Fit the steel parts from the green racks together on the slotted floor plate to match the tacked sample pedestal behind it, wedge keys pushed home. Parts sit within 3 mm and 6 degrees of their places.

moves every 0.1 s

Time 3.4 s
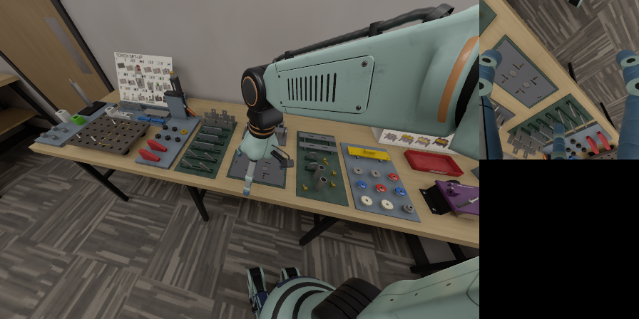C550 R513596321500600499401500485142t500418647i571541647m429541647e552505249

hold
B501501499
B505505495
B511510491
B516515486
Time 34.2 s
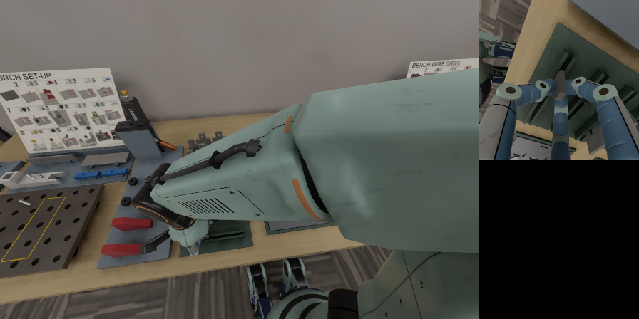C550 R473618280500600500487500599001t500489644i508504642m498505644e540508256

R515473503500509500500
R522477505500513500500
R528482507500516500500
R530488507500518500500
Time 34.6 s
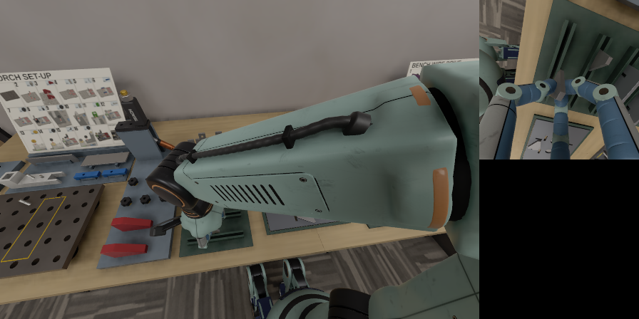C550 R483609282499600500509500600001t500489644i508504642m498505644e552506251

R530491507500518500500
R529494506500517499500
R530495506500518499500
R530496507500518500500
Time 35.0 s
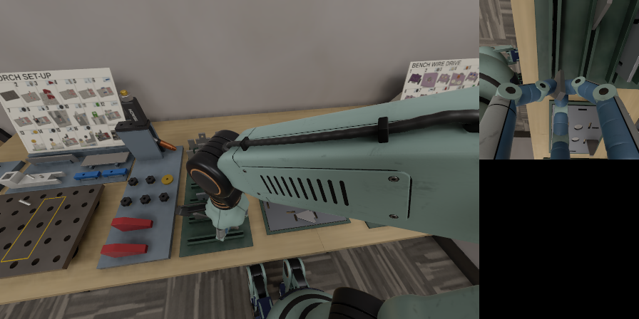C550 R496607285499600500535500594001t500489644i508504642m498505644e561505244

R530497507500518500500
R530498507500518499500
R530499507500517499500
R530500507500517499500
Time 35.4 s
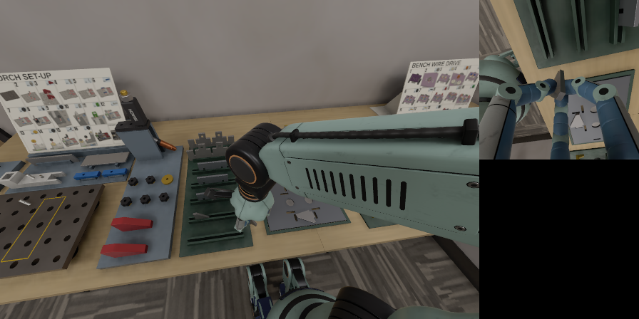C550 R509606289499600500559501581001t500489644i508504642m498505644e566505236

R529501507500517499500
R530502507501518499500
R530503507501518499500
R530504506500518500500
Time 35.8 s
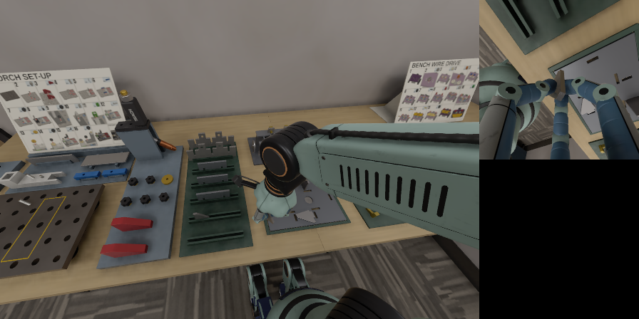C550 R522607292499600500579501562001t500489644i508504642m498505644e566505228

R530505506500517500500
R531506507500518499500
R529507507500517499500
R530510507500518499500
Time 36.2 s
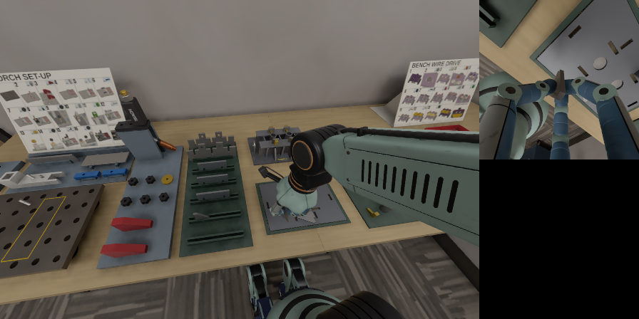C550 R535610295499600500592501539001t500489644i508504642m498505644e561505223

R530513507500517499500
R528517507501516499500
R525520506501515499500
R517522504500510499500
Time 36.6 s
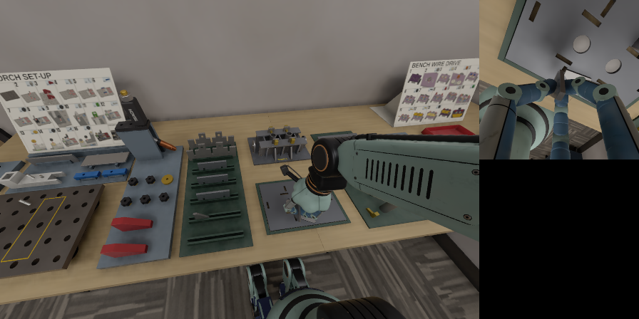C550 R547618297499600500599501516001t500489644i508504642m498505644e554505226

R508520502500504499500
R503512500
hold
R500500500
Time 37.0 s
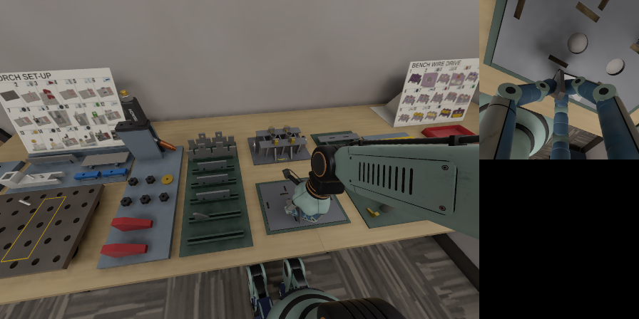C550 R548622298500600500599500514001t500489644i508504642m498505644e553504231

hold
R500500500500502500500
R500501500500506500500
R501503500500510500500
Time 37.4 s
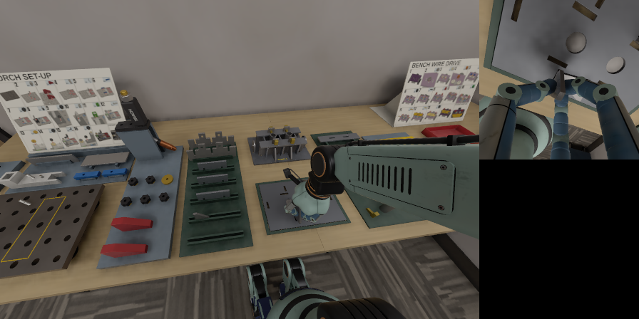C550 R548623298500600500600500508001t500489644i508504642m498505644e553504231

R501504500500507500500
R500503500
R500503500
R500504500
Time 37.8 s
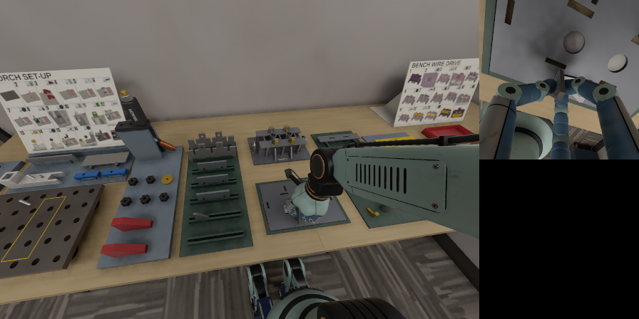C550 R548624298500600500600500504001t500489644i508504642m498505644e553504232

R500504500
R500504500
R500503500
hold
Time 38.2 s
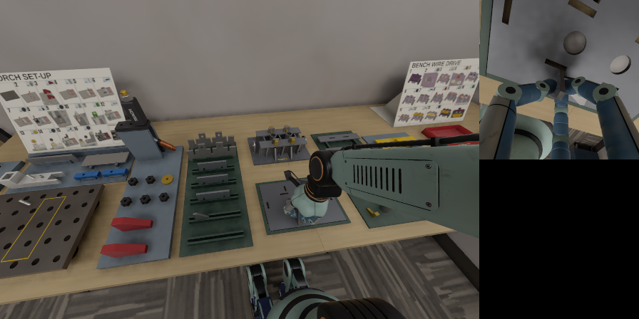C550 R548626297500600500600500504001t500489644i508504642m498505644e553504234

hold
R500500500
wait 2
Rt500511494i486492491m516489488
Rt500500501i499500500m501500500
Rt500498500i502501500m498501500
Rt500496500i503502500m497502500
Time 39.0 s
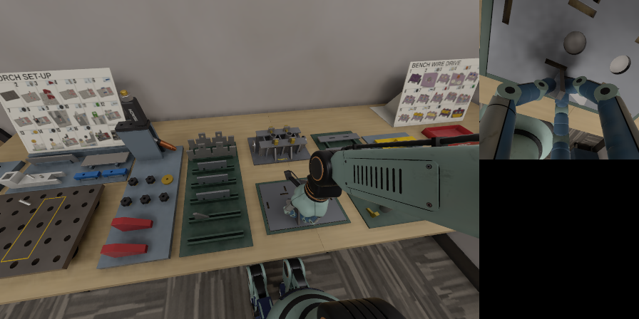C550 R548626298500600500600500504006t500486645i510506643m496506645e553504234

Ri501500499m497501499
hold
Rt500500499
Rt500502500
R500494500
